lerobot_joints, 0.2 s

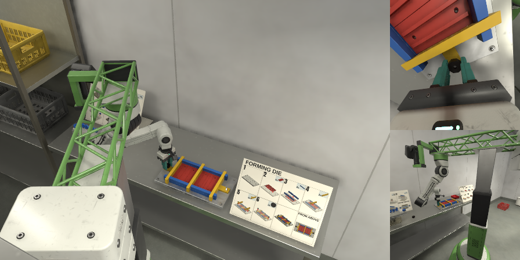R joints -61 41 121 129 -35 -102 -123, 508 -144 47, 0 0 -100, -73 69 0, 29. Torso joints 602. Base. Camera -845 -316 1475, 76 1 -65, 0 -100 -1
{"j1.pos": -60.7, "j2.pos": 41.2, "j3.pos": 120.5, "j4.pos": 129.0, "j5.pos": -35.5, "j6.pos": -102.4, "j7.pos": -122.8, "grip.pos": 31, "t1.pos": 601.9, "forward.pos": 0.0, "left.pos": 0.0, "turn_left.pos": 0.0}

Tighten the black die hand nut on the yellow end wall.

{"j1.pos": -53.0, "j2.pos": 47.4, "j3.pos": 120.0, "j4.pos": 128.1, "j5.pos": -39.9, "j6.pos": -97.4, "j7.pos": -104.3, "grip.pos": 0, "t1.pos": 601.8, "forward.pos": 0.0, "left.pos": -0.1, "turn_left.pos": 0.0}
